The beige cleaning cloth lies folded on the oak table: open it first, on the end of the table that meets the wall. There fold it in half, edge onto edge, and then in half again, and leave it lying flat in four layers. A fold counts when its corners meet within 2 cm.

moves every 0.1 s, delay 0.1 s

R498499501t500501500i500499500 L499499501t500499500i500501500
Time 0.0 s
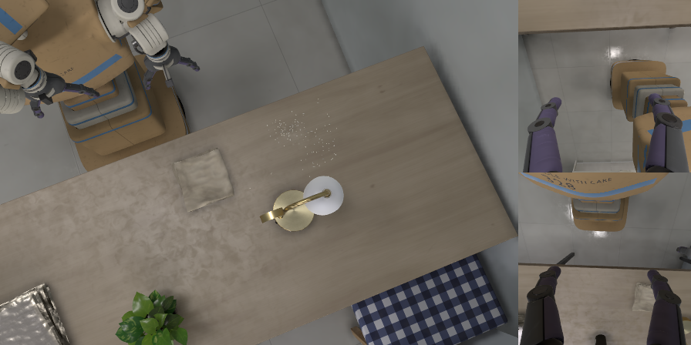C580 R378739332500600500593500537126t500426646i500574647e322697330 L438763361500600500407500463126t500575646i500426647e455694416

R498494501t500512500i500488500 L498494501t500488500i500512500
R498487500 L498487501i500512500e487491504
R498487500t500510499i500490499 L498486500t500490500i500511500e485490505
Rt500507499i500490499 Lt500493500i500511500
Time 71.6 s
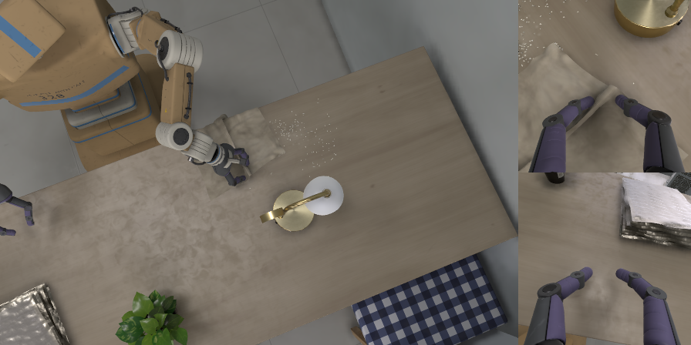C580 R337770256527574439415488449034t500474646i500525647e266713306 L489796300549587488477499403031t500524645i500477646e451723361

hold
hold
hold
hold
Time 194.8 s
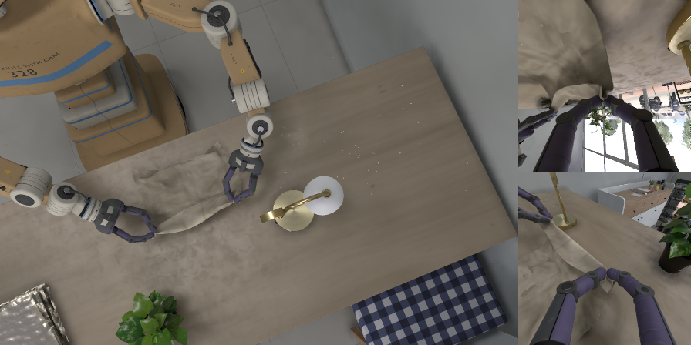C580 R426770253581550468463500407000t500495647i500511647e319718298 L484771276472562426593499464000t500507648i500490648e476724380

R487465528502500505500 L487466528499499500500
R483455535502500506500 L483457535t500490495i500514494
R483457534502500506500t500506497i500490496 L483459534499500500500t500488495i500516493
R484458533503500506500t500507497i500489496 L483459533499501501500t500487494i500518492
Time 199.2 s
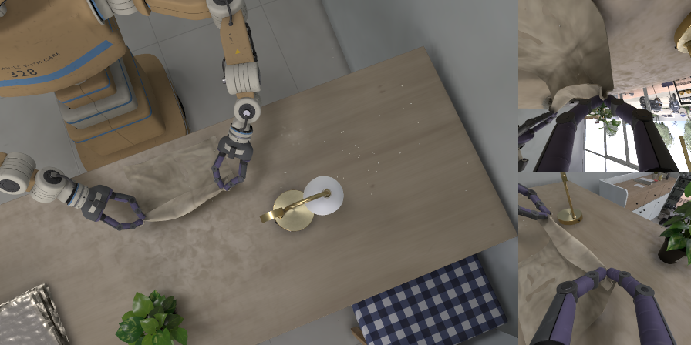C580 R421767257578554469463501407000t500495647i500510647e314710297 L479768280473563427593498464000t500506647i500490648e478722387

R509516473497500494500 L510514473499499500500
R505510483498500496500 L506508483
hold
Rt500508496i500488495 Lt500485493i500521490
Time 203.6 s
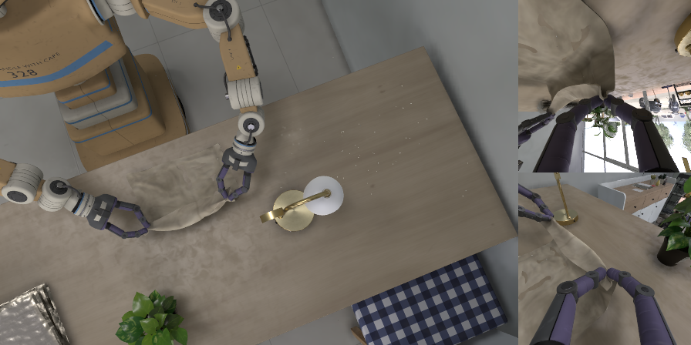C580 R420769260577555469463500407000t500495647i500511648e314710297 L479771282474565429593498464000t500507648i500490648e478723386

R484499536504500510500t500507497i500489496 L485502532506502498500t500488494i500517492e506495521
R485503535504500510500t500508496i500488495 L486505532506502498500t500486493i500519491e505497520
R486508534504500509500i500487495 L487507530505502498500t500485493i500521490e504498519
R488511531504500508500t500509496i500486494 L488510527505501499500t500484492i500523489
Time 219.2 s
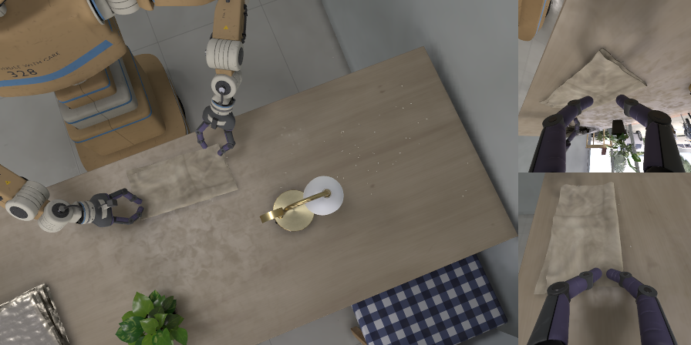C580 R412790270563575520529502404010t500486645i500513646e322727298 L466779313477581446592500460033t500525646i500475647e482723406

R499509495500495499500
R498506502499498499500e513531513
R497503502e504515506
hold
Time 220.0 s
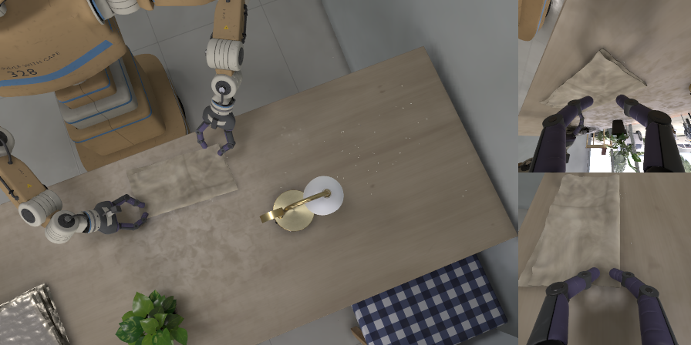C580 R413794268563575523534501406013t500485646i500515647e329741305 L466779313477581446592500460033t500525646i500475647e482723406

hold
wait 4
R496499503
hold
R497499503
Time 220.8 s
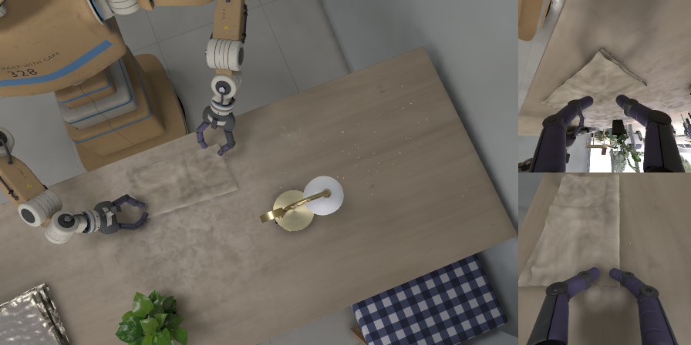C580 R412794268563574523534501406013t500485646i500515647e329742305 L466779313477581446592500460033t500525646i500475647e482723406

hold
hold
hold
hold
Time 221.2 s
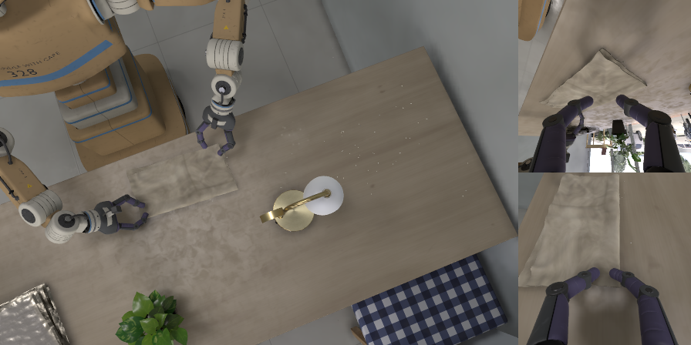C580 R413794268563574523533501406013t500485646i500515647e329741305 L466779313477581446592500460033t500525646i500475647e482723406

hold
hold
R496499503
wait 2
R497499503
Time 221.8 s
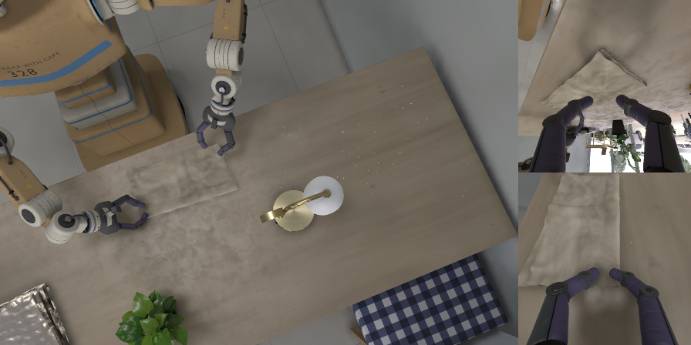C580 R412794268563574523533501406013t500485646i500515647e329742305 L466779313477581446592500460033t500525646i500475647e482723406

hold
hold
hold
hold
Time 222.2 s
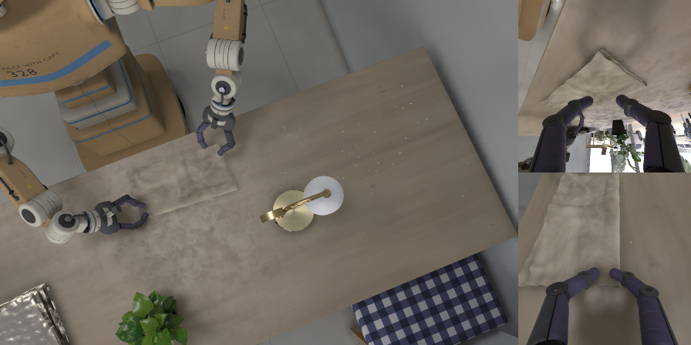C580 R412794268563574523533501406013t500485646i500515647e329742305 L466779313477581446592500460033t500525646i500475647e482723406

hold
Rt500497500i500503500
Rt500485500i500515500
R496498504t500474500i500526500e500506501
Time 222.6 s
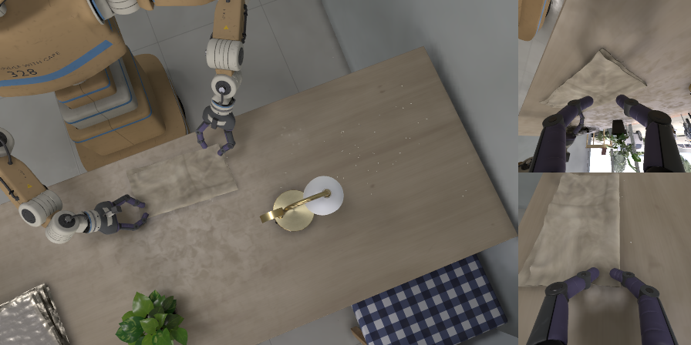C580 R412794268563574523533501406023t500479646i500519647e329742305 L466779313477581446592500460033t500525646i500475647e482723406

Rt500467500i500534500
R496499504t500470500i500534500
R496499504t500480500i500523499e499510501
R497498503t500490500e499499499
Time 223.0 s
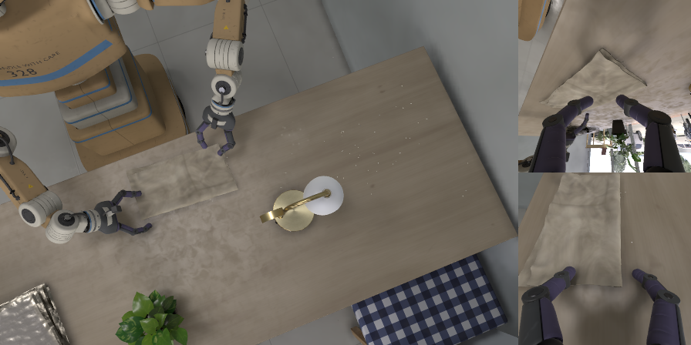C580 R412794269563575523533501406099t500442646i500558647e329745306 L466779313477581446592500460033t500525646i500475647e482723406

hold
hold
hold
hold
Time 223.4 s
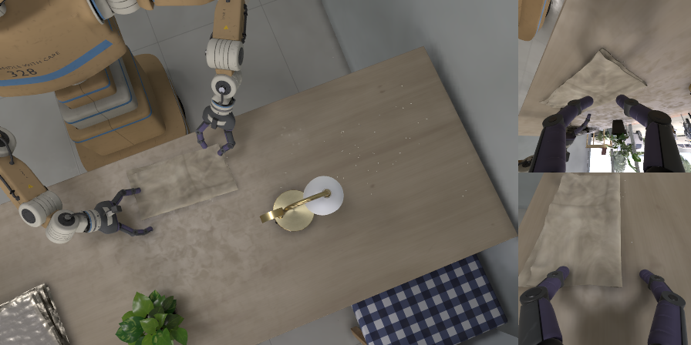C580 R412794269563574523534501406106t500438646i500561647e329743305 L466779313477581446592500460033t500525646i500475647e482723406

hold
hold
R496497503
R496491503e492481488
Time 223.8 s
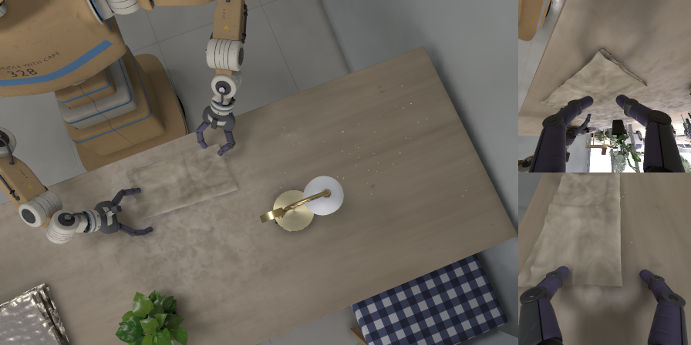C580 R412794269563575523533501406106t500438646i500561646e329743305 L466779313477581446592500460033t500525646i500475647e482723406

R497484504e487467484
R495475506
R494470509
R493467511
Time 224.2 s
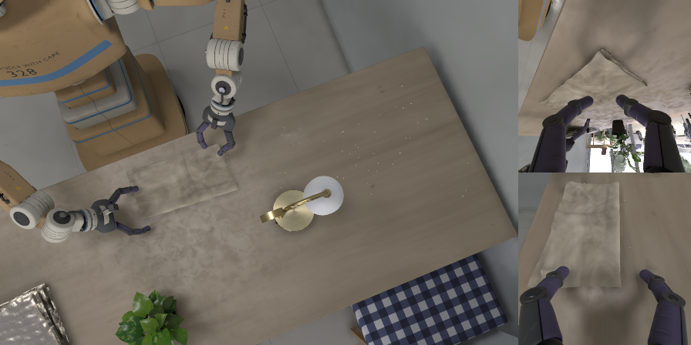C580 R412786270563574523533501406106t500438646i500561646e323727299 L466779313477581446592500460033t500525646i500475647e482723406

R493469512
R495480509
R497491505
hold
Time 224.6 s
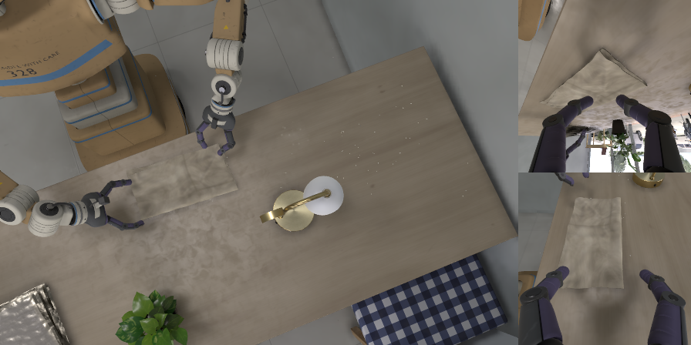C580 R411778273563574523533501406106t500438646i500561646e319717298 L466779313477581446592500460033t500525646i500475647e482723406

hold
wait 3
R497499502
hold
hold
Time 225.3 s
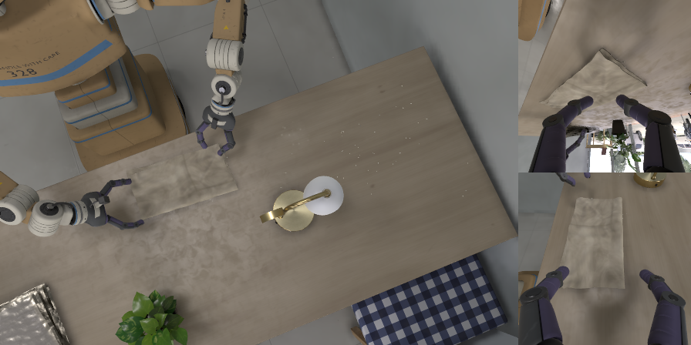C580 R410778273563574523533501406106t500438646i500561646e319717298 L466779313477581446592500460033t500525646i500475647e482723406

hold
R483491500499506500500t500513500i500488500 L488497490500505500500t500495500i500505500
R467483500499512499500 L476496480501510499500
R456477499499516498500i500488500e451452495 L468495473501513499500t500495500i500505500
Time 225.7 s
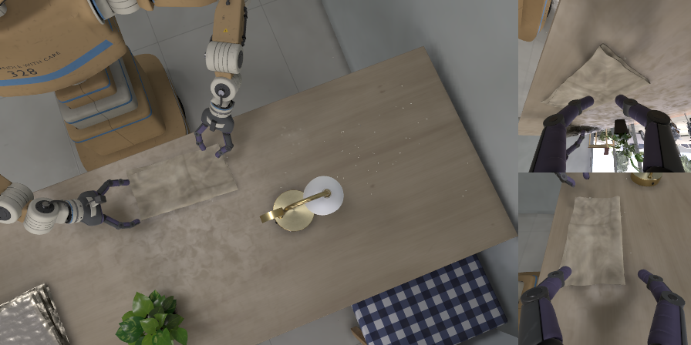C580 R402774272566574515523499403085t500450646i500551646e311707297 L460779308472581449588499452025t500521646i500479647e481721401

R452476499499518499500t500504499i500488500e446461497 L466496471501515499500t500495500i500505500
R450474500499519499500i500488500e443468500 L464497468501516499500t500495500i500505500
R451472500499519499500t500504500i500488500e444476502 L463496468501516499500t500497499i500505498
R453471498500520499500t500507500i500495500e449481506 L463498469501516499500t500499500i500502500
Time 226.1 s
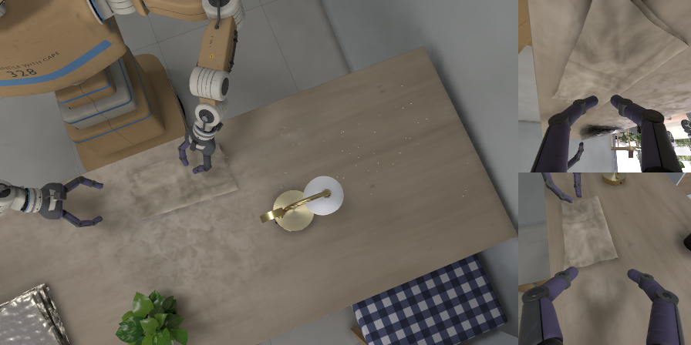C580 R385764271569572497498497400069t500453646i500539647e287692296 L447778296463583457576500435015t500516646i500484646e476717382

R454470497501520499500t500509500i500495500e452486508 L465501470500515499500t500496499i500506498
R455471496501519499500t500510500i500496500e456489511 L465506472500514499500t500492497i500512496
R455470496501519499500t500503500i500492499e458493512 L466509473500514499500t500501501i500499501
R454468495501520499500t500503500i500498500e460496513 L465511473501514499500
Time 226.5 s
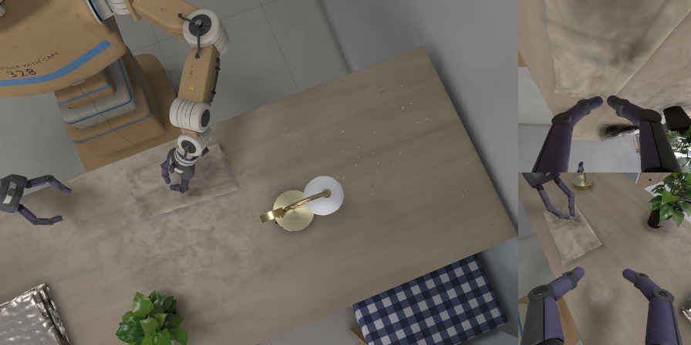C580 R366752269568570477470498405053t500463646i500533646e266687301 L433781284456583467560500420003t500511644i500492644e465716364

R455469495501520499500t500506499i500492499e464498513 L466511474500513498500
R463475496501517499500t500514498i500483496 L467512475500513498500
R481486499t500501500i500502500 L469513476500512499500
R495495500501503501500 L473515479500510499500
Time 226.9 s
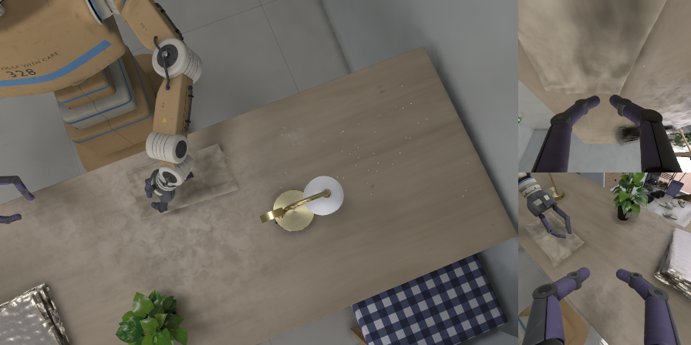C580 R351742267563569463450500414033t500472645i500522644e254686306 L419786273452585478543501410014t500516646i500485647e446718347

Ri500511502 L482515487499507499500
L490515494499504499500
L496513499499501500500
R500499502 L499510502
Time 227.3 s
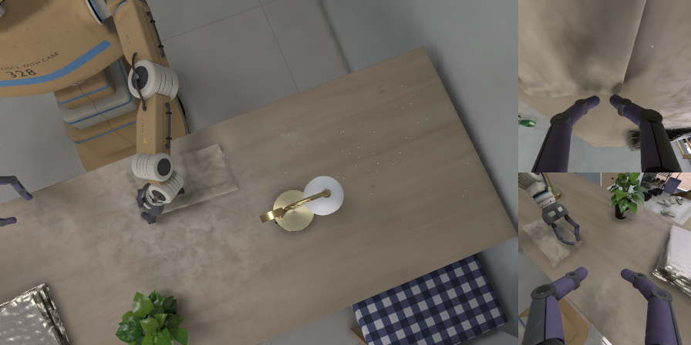C580 R351742266562570464449500414049t500467646i500533646e254685306 L413794269451585481536500407014t500516646i500485647e436723341

hold
hold
L500499502
hold
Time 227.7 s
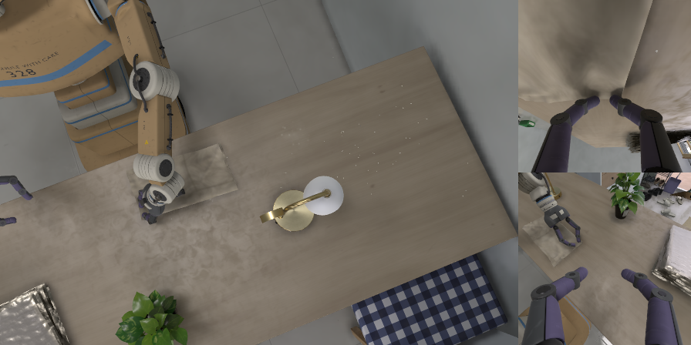C580 R351743267562570464449500414050t500467646i500533646e254685306 L414794269451585480537500407014t500516646i500485647e437724341

hold
hold
hold
R502498501 L500499504
L501499505
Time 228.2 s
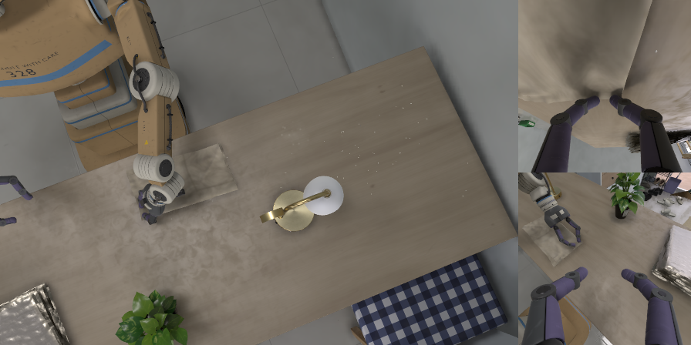C580 R351743266562570464449500414050t500467646i500533646e255685306 L414795269451585481537500407014t500516646i500485647e437724341

hold
hold
R500499501
hold
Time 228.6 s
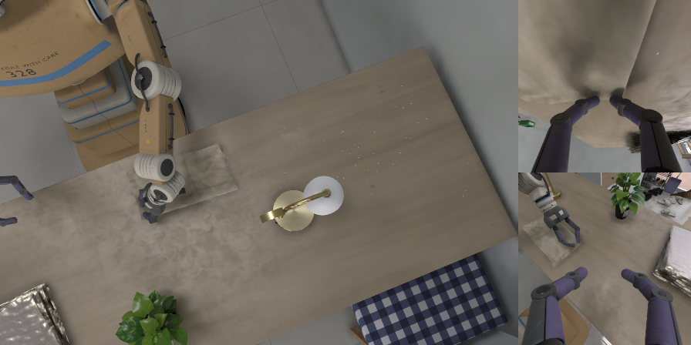C580 R352743266562570464449500414050t500467646i500533646e255685306 L414795269451585481537500407014t500516646i500485647e438724342

hold
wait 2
L499500502
L499501502
L500502503
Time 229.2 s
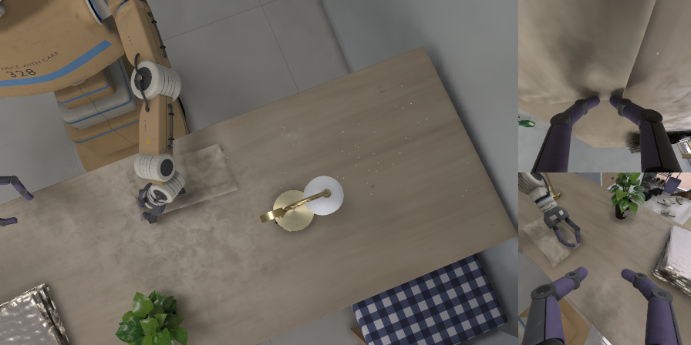C580 R352743266562570464449500414050t500467646i500533646e255685306 L414795269451585481537500407014t500516646i500485647e437724342

L500501503
hold
hold
hold
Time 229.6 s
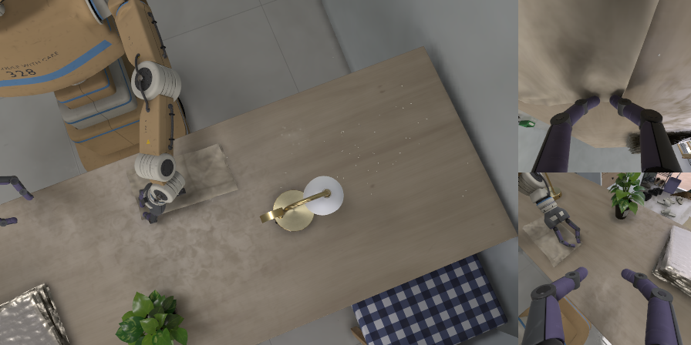C580 R352743266562570464449500414050t500467646i500533646e255685306 L414796269451585480537500407014t500516646i500485647e438725342

Lt500500499
hold
L500497502
L500491502
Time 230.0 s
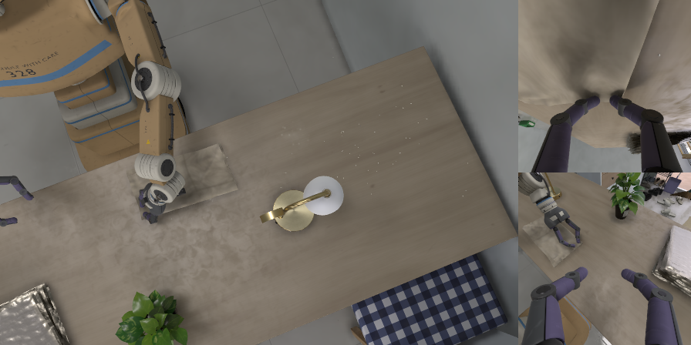C580 R352743266562570464449500414050t500467646i500533646e255685306 L414795269451585481537500407014t500516646i500485647e438724342

L500483504
L501475507
L504469511t500500501
L508468517
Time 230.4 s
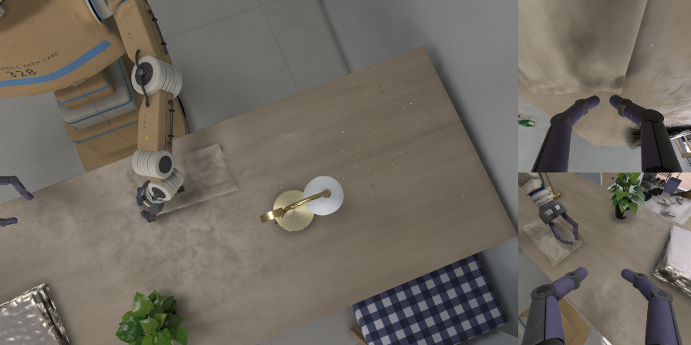C580 R352743266562570464449500414050t500467646i500533646e255685306 L415786271451585480537500407014t500516646i500485647e441718344

L509472519
L506483513
hold
R500499501
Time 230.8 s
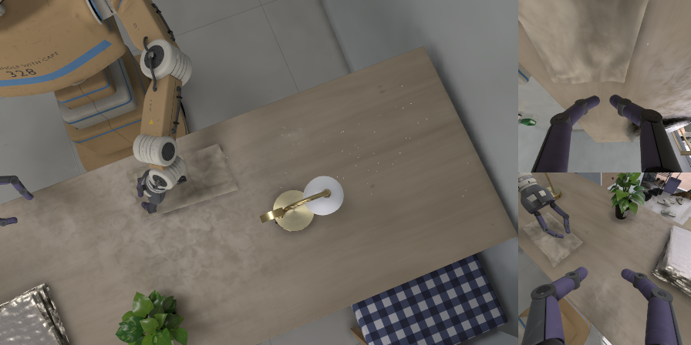C580 R352743266562570464449500414050t500467646i500533646e255685306 L417779276451585480537500407014t500516646i500485647e446713348

hold
hold
L497510497
L494521491
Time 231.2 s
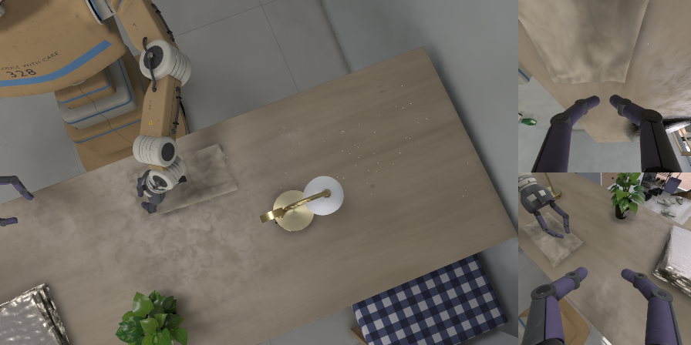C580 R352743267562570464449500414050t500467646i500533646e255685306 L417780275451585480537500407014t500516646i500485647e445714347

L493527488
L493525489
L495520493
L497514498499500500500
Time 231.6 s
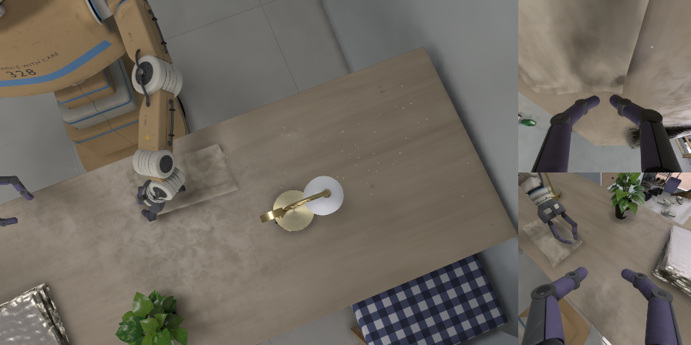C580 R352743266562570464449500414050t500467646i500533646e255685306 L414791270451585481537500407014t500516646i500485647e438722342

L498511500
L499510501
L499506501500500500500
hold
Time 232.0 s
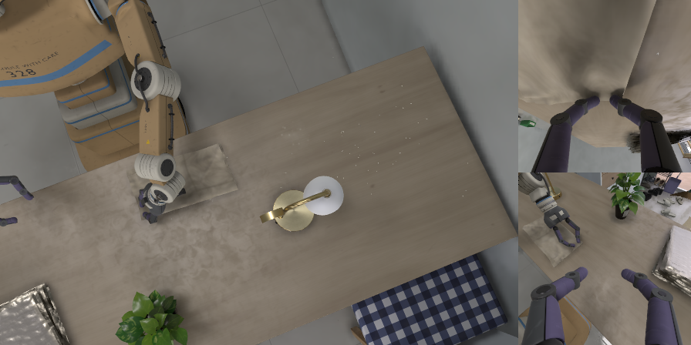C580 R352743266562570464449500414050t500467646i500533646e255685306 L414796269450585481536500407014t500516646i500485647e437725341

hold
hold
hold
Lt500500499
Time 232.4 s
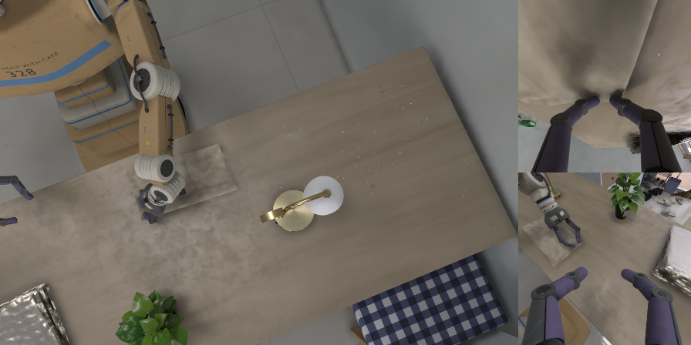C580 R352743266562570464449500414050t500467646i500533646e255685306 L414796269450585481536500407014t500515646i500485647e437725341

hold
Lt500503500i500497500
L500500504t500515500i500483499
L499500505t500527500i500467498
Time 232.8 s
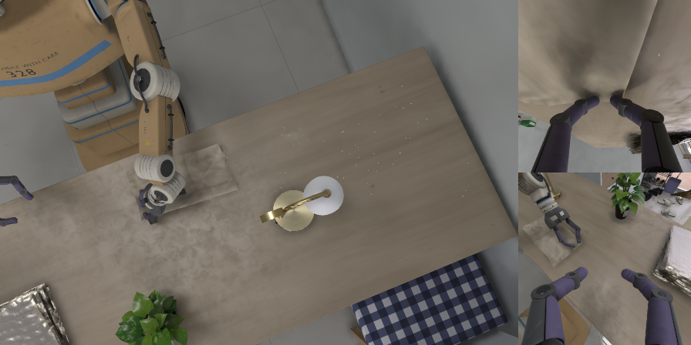C580 R352743266562570464449500414050t500467646i500533646e255685306 L414796270450585481536500407021t500520646i500482646e437725341

L499500505t500542498i500452496
L499500505t500545496i500447493
L498500506t500537494i500458491
L498500506t500523494i500493500
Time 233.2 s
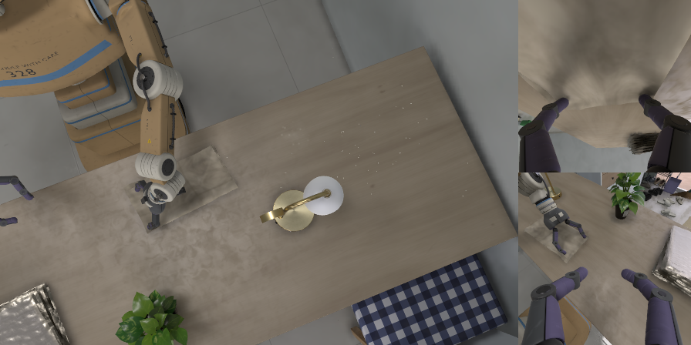C580 R352743266562570464449500414050t500467646i500533646e255685306 L413796271451585481536500407126t500571643i500424641e440724343

L498499505t500501501i500512505
L499500505t500487505i500517506
L499501506t500484505
L499501506t500488503i500507502
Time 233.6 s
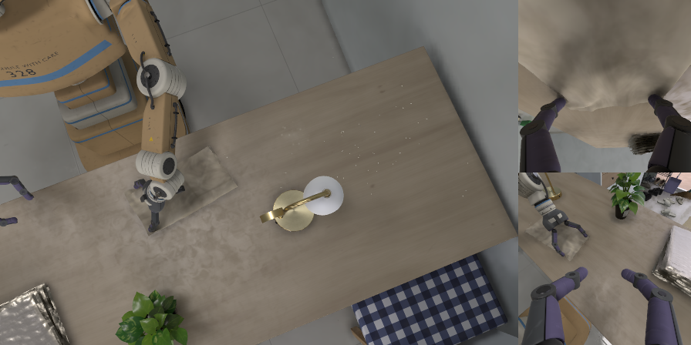C580 R352743266562570464449500414050t500467646i500533646e255685306 L413796272451585480536500407116t500569644i500436646e442724344

L498502506t500487503i500513503
L498502506t500484503i500520503
L498502506t500484502i500522502
L499503506i500517501
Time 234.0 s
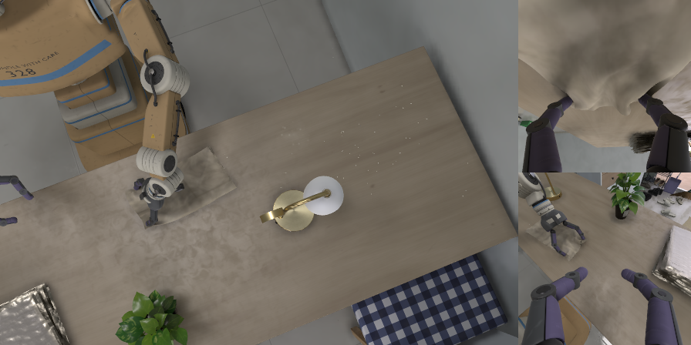C580 R352743267562570464449500414050t500467646i500533646e255685306 L412796273450585480536499407089t500554647i500449648e444724345

L499503506t500494500i500509500
L499502506t500497499i500503499
L499502506t500497499
L498501506t500496499i500501499
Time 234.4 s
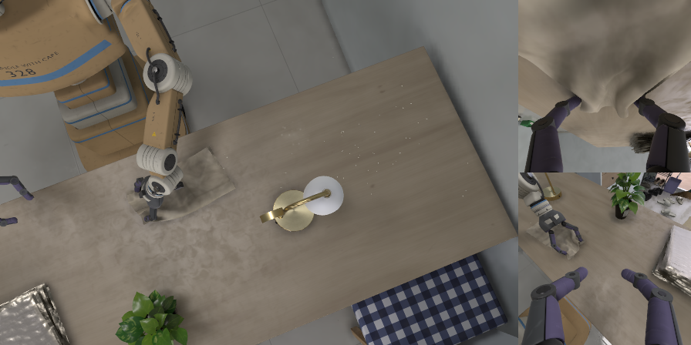C580 R352743266562570464449500414050t500467646i500533646e255685306 L412796275450585480536500407076t500549646i500456647e445723346

L498501506t500495500i500501500
L499500505t500495500i500501500
L499501506
L498501506
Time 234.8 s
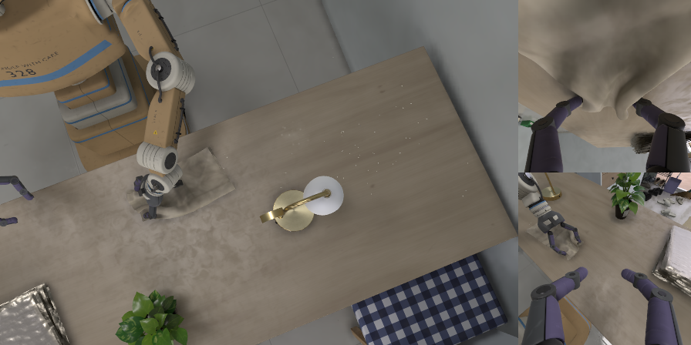C580 R352743266562570464449500414050t500467646i500533646e255685306 L411796276451585480536500407070t500545646i500458647e447723347

L498501506t500498500
L498501506t500497500
L498501505
L498501505i500501500
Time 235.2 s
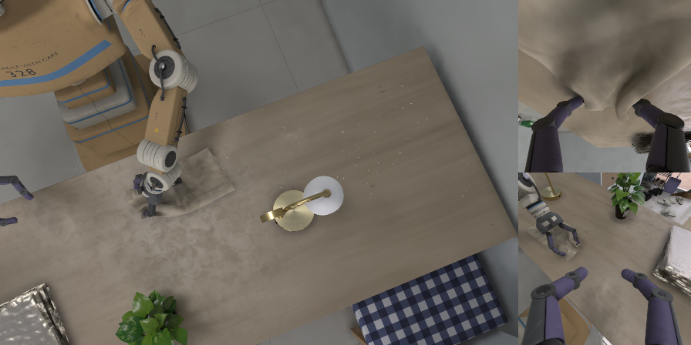C580 R352743266562570464449500414050t500467646i500533646e255685306 L411796277451585480536500407067t500543646i500459647e449723348

L498501506
L499502506
L499501506t500498500
L499501506
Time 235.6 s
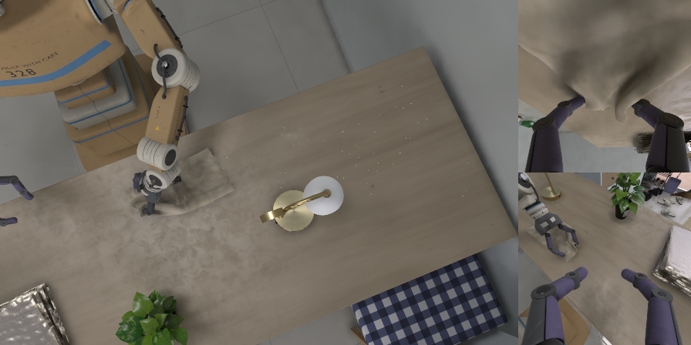C580 R352743266562570464449500414050t500467646i500533646e255685306 L410796279451585480536500407065t500543646i500461646e450723349

L498502506
L498501505t500498500
L498501505
L498501506
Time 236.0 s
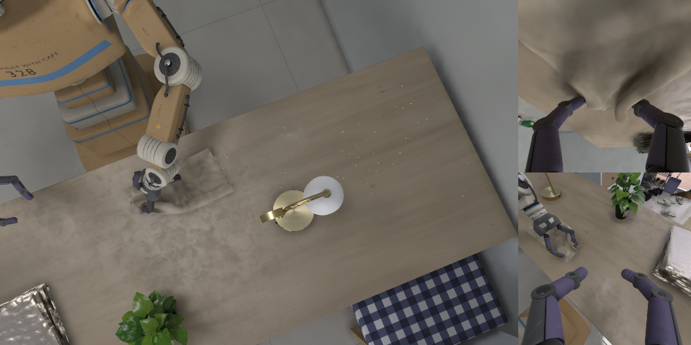C580 R352743266562570464449500414050t500467646i500533646e255685306 L410796280451585480536499407064t500541646i500461646e451723349

Lt500498500i500499500
Li500500501
Li500501500
hold
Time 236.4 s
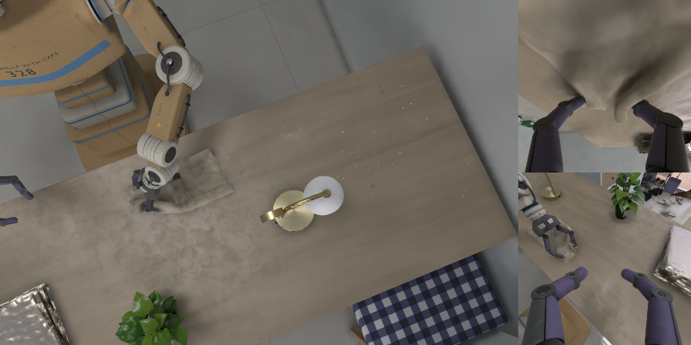C580 R352743266562570464449500414050t500467646i500533646e255685306 L409796281450585480536500407063t500541646i500461647e452723350

L500502502
hold
hold
hold
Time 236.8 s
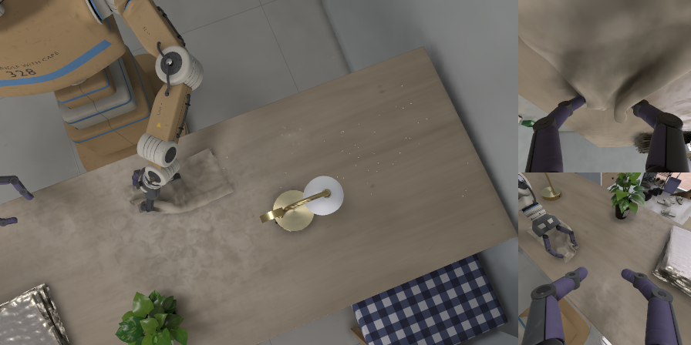C580 R352743266562570464449500414050t500467646i500533646e255685306 L409796281450585480536500407062t500540646i500461646e452723350

L500493502
L500487503
L501477505t500499500
L504471508t500504500i500495500
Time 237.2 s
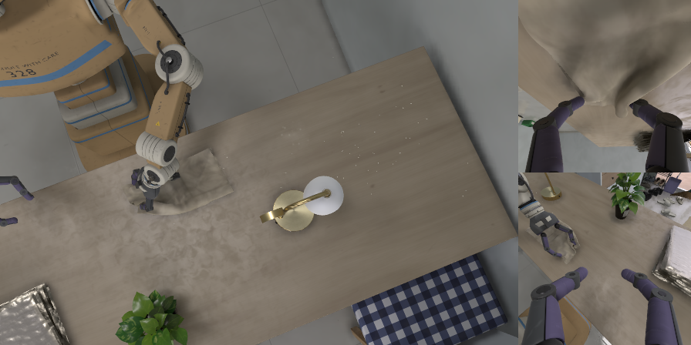C580 R352743266562570464449500414050t500467646i500533646e255685306 L410790282451585481537500407061t500540646i500462647e453720351

L508468512t500516500i500483500
L511469514t500519500i500478500
L508481510
L503492505t500509500
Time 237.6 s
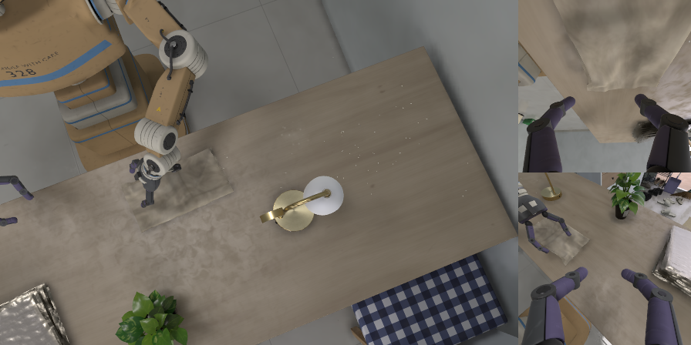C580 R352742267562570464449500414050t500467646i500533646e255685306 L413780285451585480537500407099t500558646i500442647e456714355

Lt500506500
hold
Lt500501500i500499500
Lt500499500
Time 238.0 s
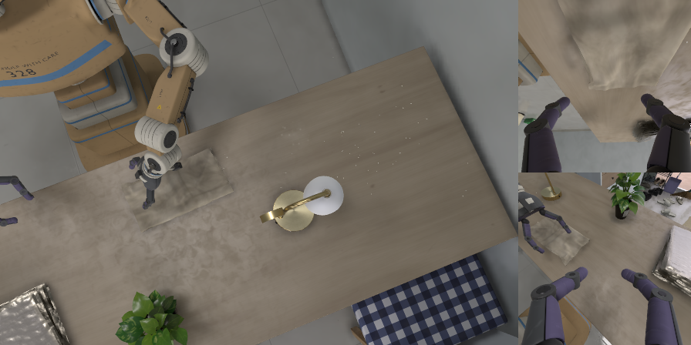C580 R352743266562570464449500414050t500467646i500533646e255685306 L414780286450585481536500407108t500563646i500439647e456714355

L500499501
L500499500
hold
L499499501
